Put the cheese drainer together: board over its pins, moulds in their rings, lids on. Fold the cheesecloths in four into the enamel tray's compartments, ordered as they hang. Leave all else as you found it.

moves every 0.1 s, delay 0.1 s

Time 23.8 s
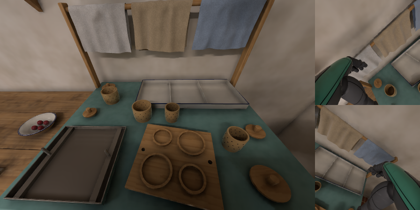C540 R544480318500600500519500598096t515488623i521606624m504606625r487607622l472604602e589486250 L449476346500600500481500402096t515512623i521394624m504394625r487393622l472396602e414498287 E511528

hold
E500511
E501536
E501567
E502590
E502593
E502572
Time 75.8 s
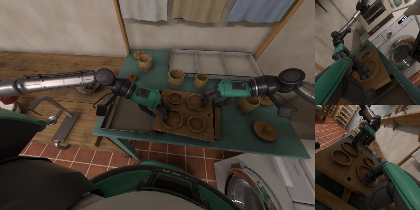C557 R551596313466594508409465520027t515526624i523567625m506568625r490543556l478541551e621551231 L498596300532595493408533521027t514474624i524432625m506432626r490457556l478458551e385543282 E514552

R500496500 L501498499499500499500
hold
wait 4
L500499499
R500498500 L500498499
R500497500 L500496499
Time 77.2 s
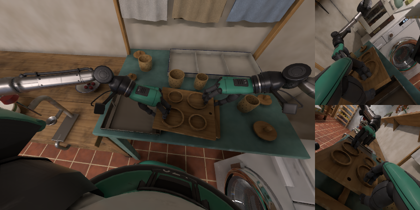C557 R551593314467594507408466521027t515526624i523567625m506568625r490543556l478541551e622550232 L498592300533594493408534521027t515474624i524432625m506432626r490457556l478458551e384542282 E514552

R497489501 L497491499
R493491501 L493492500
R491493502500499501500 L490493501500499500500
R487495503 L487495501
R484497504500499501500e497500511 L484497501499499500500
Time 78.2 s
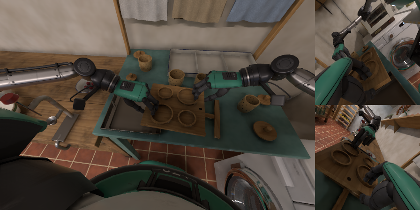C556 R540588316466594506408466519027t515526624i523567625m506568625r490543556l478541551e619551239 L487588301533594493408534518027t515474624i524432625m506432626r490457556l478458551e378535272 E514552

R478499505501498500500 L480500502
R478499504 L479500502499499500500
R479500503500499501500 L479500502499499500500
R480499503500499501500 L479500502
R480498504 L480500502500499500500
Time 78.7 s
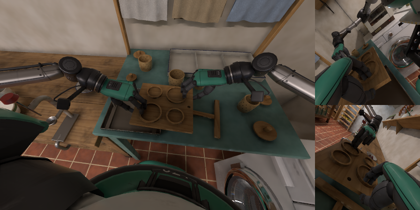C557 R529588318467594505407466516027t515526624i523567625m506568625r490543556l478541551e615554247 L477588302533594494407534516027t515474624i524432625m506432626r490457556l478458551e375529264 E514552

R479498505501499501500 L480499502500499500500
R479499505500499501500e491500515 L480499502500498500500
R479499504500499501500 L480499502
R479499504 L480499502
R479500503500499500500 L480500502500499500500
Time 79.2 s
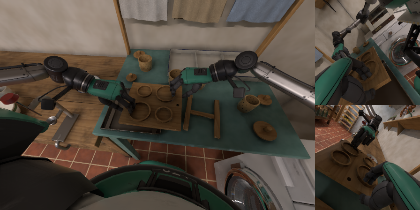C556 R518588321466594505407466514027t515526624i523567625m506568625r490543556l478541551e611555254 L467588304533594495407534514027t515474624i524432625m506432626r490457556l478458551e374524257 E514552

R479499503 L480500502
R480499504501498501500 L480500502500499500500
R480499504 L480499502499499499500e499498488
R480499504 L480499502499498500500
R481499504500499500500t503522494i499487496 L481500502
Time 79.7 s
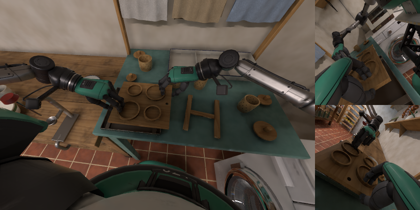C557 R508588323466594504407466512027t515526624i523567625m506568625r490543556l478541551e605556261 L456588305533594495407534512027t515474624i524432625m506432626r490457556l478458551e373521251 E514552

R483498503e489497511 L483500502500499500500
R486499502 L486501502
R490499502 L490501501
R493501501 L493502500
R496501501 L496502500
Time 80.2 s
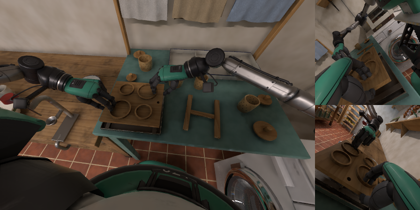C557 R500589324467594504406466511027t515526624i524567625m506568625r490543556l478541551e600556266 L449589306534594496407534511027t514474624i524432625m506432626r490457556l478458551e374520248 E514552

R498501501500499501500 L498501500500499500500
R500500500
hold
hold
hold
